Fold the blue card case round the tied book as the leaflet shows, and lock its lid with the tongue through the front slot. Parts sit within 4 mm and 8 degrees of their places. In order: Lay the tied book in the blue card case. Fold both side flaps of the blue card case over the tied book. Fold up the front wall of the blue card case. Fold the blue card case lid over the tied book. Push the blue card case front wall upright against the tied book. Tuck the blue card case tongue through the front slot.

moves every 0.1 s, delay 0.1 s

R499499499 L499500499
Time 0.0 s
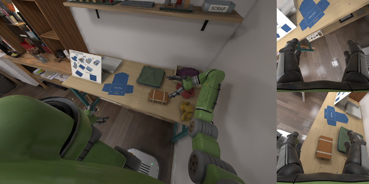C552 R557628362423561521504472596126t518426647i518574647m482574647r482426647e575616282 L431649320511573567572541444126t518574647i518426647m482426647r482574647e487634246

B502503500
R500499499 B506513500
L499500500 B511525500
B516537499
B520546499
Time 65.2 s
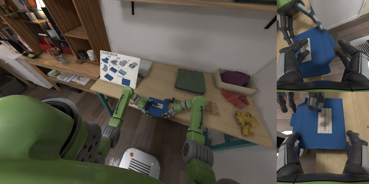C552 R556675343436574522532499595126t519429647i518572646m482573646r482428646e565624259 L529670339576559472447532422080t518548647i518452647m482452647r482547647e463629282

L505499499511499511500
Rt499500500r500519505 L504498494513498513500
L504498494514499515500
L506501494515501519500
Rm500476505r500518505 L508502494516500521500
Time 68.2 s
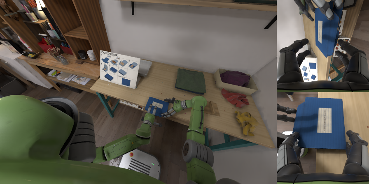C552 R556675344436574522532500595126t517429646i518572646m482571647r482430647e565624260 L527667331533549581485587454079t518548647i518453647m482453647r482547647e435636252

Rt498505502
R499501499500500500500t499505502r500510503
L499499499
hold
L505495499493500504500
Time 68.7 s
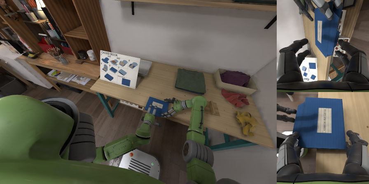C552 R556675344436573522532500595126t518428647i518572646m482571647r482430647e565624260 L527667331533549581485587453080t518548647i518452647m482452647r482548646e435636252

L516488499483501509500
Rr500510502 L521484505478502511500
Rt500505501 L518487516479502510500
Rm500481504r500509502 L511495519484502507500
L505504513490501504500
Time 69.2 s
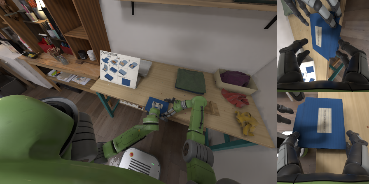C552 R556675344436573522532500595126t518428646i518572646m482571647r482430647e565624260 L534663335525574562472567431080t518548647i518452647m482452647r482548646e455635260

Rr500509503 L501510506
Rr500509503 L500510502
L499511500
Rt500502501m500482504 L499511500500500500500
Rt500501501m500483505 L500511501
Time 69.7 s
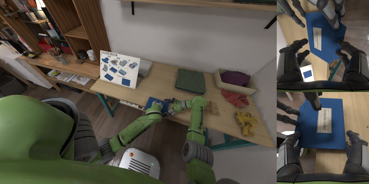C552 R556675344436574522532499595124t518431647i518572646m482571647r482429647e565624259 L535667338524579557470562427080t518548647i518452647m482452647r482546646e457635261

Rt500500501r500509503 L500510501r500504501
L500508501
Rt500499500r500509503 L500507500r500503501
L499505499r500502500
Rt500499499m500484504 L499503499
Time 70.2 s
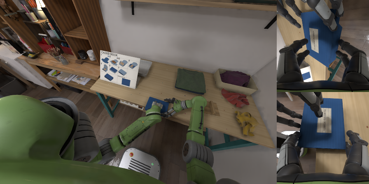C552 R556675344436574522532499595125t518430648i518572646m482570647r482429647e565624259 L535672338523579557470561427080t518548647i518452647m482452647r482549647e457636261

Rt500499499 L500500500r500499500
Rt500499499
Rm500485504 L500498500t500498500r500498500
hold
Rt500499500 Lr500497500
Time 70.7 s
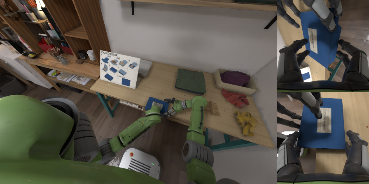C552 R556675344436574522532499595126t519429647i518572646m482570647r482428647e565624259 L535672338523579557470561427081t518549647i518452647m482452647r482550647e457636260

Rm500486504
Rt499499500 Lt500497499
R499501499499500499500 Lr500496499
R498501499498500497500m500486503
R498501499497500495500 L499500501t500497500r500496500
R498501499497500495500m500487503 L499500501
R498501499498500496500 L500501501
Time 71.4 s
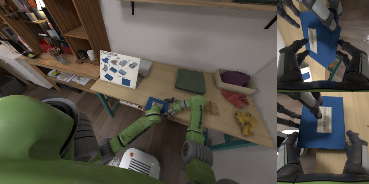C552 R556675344440577521532500595126t518427646i518572646m482571647r482429647e564624260 L535672338523579557470561427080t518548646i518452647m482452647r482548646e457636260

L501501502t500497501
R499501499r500508503 L501500502
Rt500502500
hold
Rt500502501m500487504r500508502 Lt500498500
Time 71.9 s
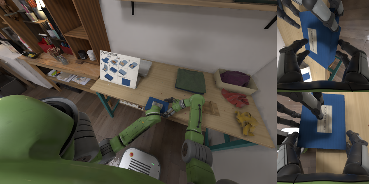C552 R556675344442579520532500595126t518427646i518572646m482571646r482429647e564624260 L535673339523579557470562427079t518548647i518452647m482452647r482548646e457636261

Rt500502501
L499499498
Rt499503501 L496498494500501500500
Rr500507502 L495495491
L495491490t500499500
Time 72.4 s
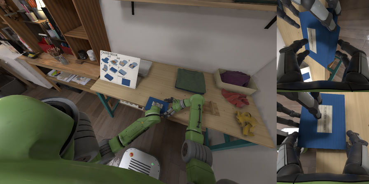C552 R556675344442579520532500595126t518428646i518572646m482571646r482429647e564624260 L534672337524579557469562427078t518547647i518452647m482452647r482547646e455636260

L497489493r500499501
L499487498t500501500r500501500
Rt500504501 L501489504r500502500
L503493509t500502500
Rt500504502r500506502 L503500509t500501500
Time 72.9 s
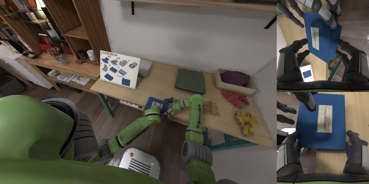C552 R556675344442579520532500595126t519428646i518572646m482571646r482429647e564624260 L534666337524579557469562427079t518547647i518452647m482452647r482547647e457635260

L502506505
Rt499504502 L501508502
L501508501
L501506502
Rr500505501 L500504502
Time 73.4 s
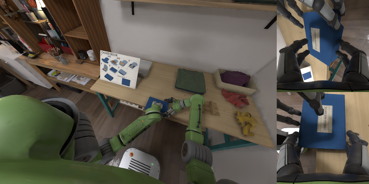C552 R556675344442579520532499595126t518428647i518572646m482572646r482429647e564624260 L535670339524579556469561427079t518548647i518452647m482452647r482548647e458635261

L500502502
Lr500501500
L500501500
Rt500504500
hold
R499500500498500500500
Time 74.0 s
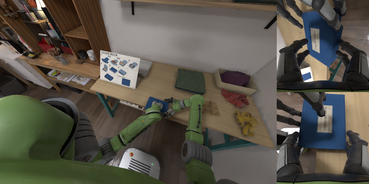C552 R556675344442579520532499595126t518429647i518572646m482572646r482429647e564624259 L535670339524579556469561427079t518548647i518452647m482452647r482548646e458635261

R499500500498500499500t500503501r500504502 L500501501
R499501500498500498500 L500502501
L500502502
L500502502
Rm500487504 L500502502r500499501
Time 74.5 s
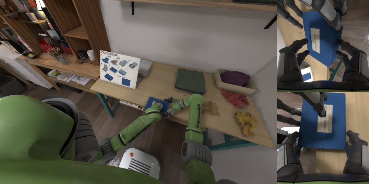C552 R556675344444580519532499595126t519429646i518572646m482571647r482428647e563624260 L535671340524579556469561427080t518548647i518452647m482452647r482549646e458636262

R499500499 L500502502
L501502502
Lr500499500
hold
Rr500504501
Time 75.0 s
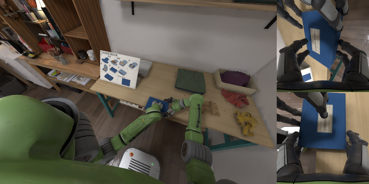C552 R556675344444580519532500595126t519429646i518572646m482571647r482429647e563624260 L536671341524579556469561427080t518548647i518452647m482452647r482548647e459636262

hold
hold
Rt499502502 L500500501
L500501503
Rm500487504 L501501504
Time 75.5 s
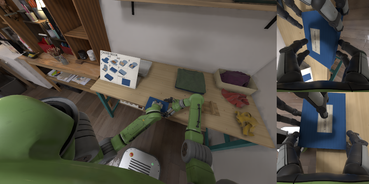C552 R556675344444580519532500595126t518428647i518572646m482571647r482429647e563624260 L536672341524579556469561427080t518548647i518452647m482452647r482548647e459636262

Rt499503501
L501500503r500498500
Rt499502500 L501500503
Rr500503500 Lr500497500
L501500501
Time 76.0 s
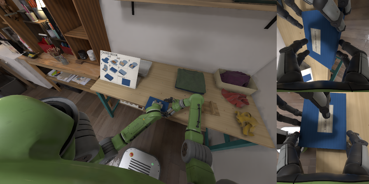C552 R556675344444580519532500595126t518429647i518572646m482572646r482429647e563624260 L536672342524579556469561427081t518550646i518452647m482452647r482549646e460636263

Rt500501499 L500500499t500498500
Rt500501500 L499499496t500497500r500496500
Rr500502501 L497498493
L496496491
Rt500502500 L497496493t500501500r500501500
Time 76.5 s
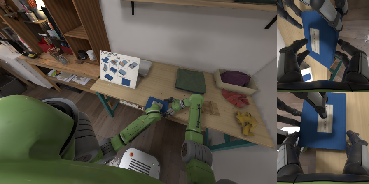C552 R556675344444580520532499595126t518429647i518572646m482572647r482429646e563624259 L535671339524579556469561427079t518547646i518452647m482452647r482546646e458636261

L498499496t500501500
Lr500502500
Rt500501501
hold
Rt500495499i500505499m500493503r500497500
R499499499t500488494i500511496m500501500r500489496
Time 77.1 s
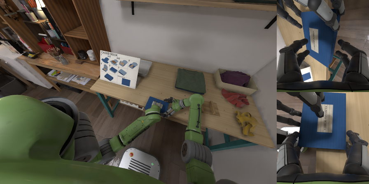C552 R556675344444580519532500595126t518428646i518573646m482571647r482428646e563624259 L535671339524579557469561427079t518548646i518452647m482452647r482548646e457636260

R499498499t500481489i500515492m500510495r500482490
R501496499t500485490i500514491m500517490r500482488
R507491497t500492494m500517489r500489492
R515485494i500505496m500512493r500496497
R520482492m500506496
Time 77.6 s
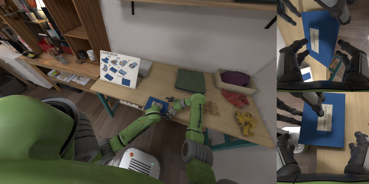C552 R559672342444580519532500595126t518409635i518590637m482588637r482408635e564622259 L535671339524579557469561427079t518548646i518452647m482452647r482548646e457636260

R522481492t500500501m500503498
R516486494
R507493497
hold
hold
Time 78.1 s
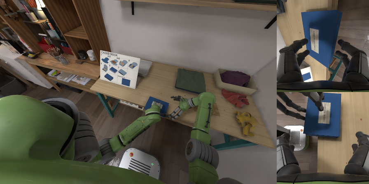C552 R566666340443580519532501595126t518409636i518591636m482591635r482409636e567619259 L535671339524579557469561427079t518548646i518452647m482452647r482548646e457636260

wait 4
R499500500
hold
hold
R501496498501501500500 L500499500
R509484491504502500500 L500500504500502500500
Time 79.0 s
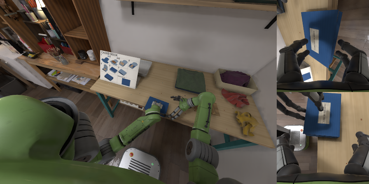C552 R565667340443580518532501595126t518409636i518591636m482591635r482409636e567619259 L535671339524579557469561427079t518548646i518452647m482452647r482548646e457636261

R518472483508503499500 L501500509500503500500
R522465479510504498500 L502500511
R523464478510504499500 L504499511
R523464479510504499500e499496481 L507499514
R521467481509504499500e499496484 L508499519
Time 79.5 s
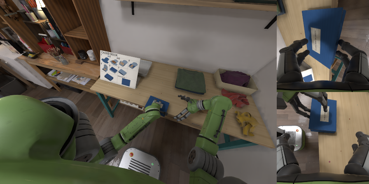C552 R576651332447577535538485591126t518409636i518591636m482591635r482409636e565617248 L537671344525579556467561428080t518548646i518452647m482452647r482548646e461636264

R513479488e500497491 L509499521
R505492496502500500500 L508499519
L506500514
R499500500500500500500 L504499508r500499501
L499498499
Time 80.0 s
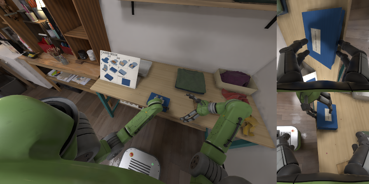C552 R581644328448575542541479589126t518409636i518591636m482591635r482409636e565617245 L541671353525579556467561428080t518549646i518452647m482452647r482549646e467635269

L494494490
L490480484r500499500
L487465484500501499500
R499499499 L478462497495503498500
R499499499 L469467513490504497500
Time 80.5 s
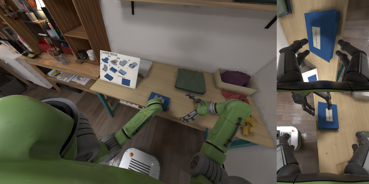C552 R581644328448575542541479589126t518409636i518591636m482591635r482409636e565617245 L537661348527579555467561428080t518548646i518452647m482452647r482547647e463633266

L464471526487505496500r500501500
L461472532486506495500
L459472533486507495500e507482537
Re500500500 L461473530487506496500e504480540
L475482519492504498500
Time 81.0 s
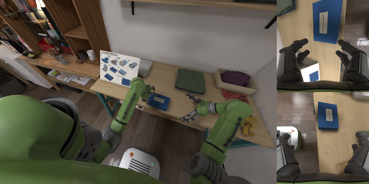C552 R581644328448575542541479589126t518409636i518591636m482591635r482409636e565617245 L517647362539587532463546419080t518548646i518452647m482452647r482548647e465625280

hold
L499499499499500500500
hold
hold
L500500499
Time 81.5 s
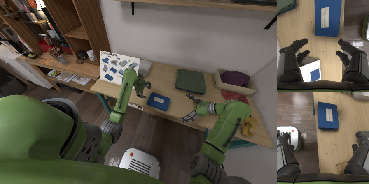C552 R581645328449575542541479589126t518409636i518591636m482591635r482409636e565618245 L513644365541588526462542418080t518548646i518452647m482452647r482548647e465624283

hold
hold
hold
hold
hold
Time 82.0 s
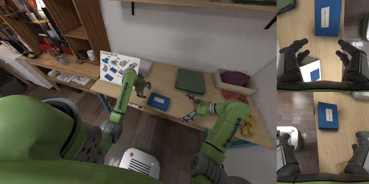C552 R581645328449575542541479589126t518409636i518591636m482591635r482409636e565618245 L514645365541588526462542418080t518548646i518452647m482452647r482548647e465624283

hold
hold
hold
hold
hold
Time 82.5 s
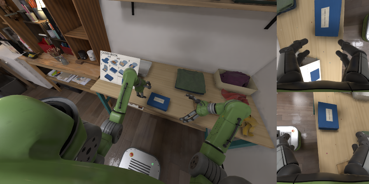C552 R581645328449575542541479589126t518409636i518591636m482591635r482409636e565618245 L514645365540588526462542418080t518548646i518452647m482452647r482548647e465624283

done
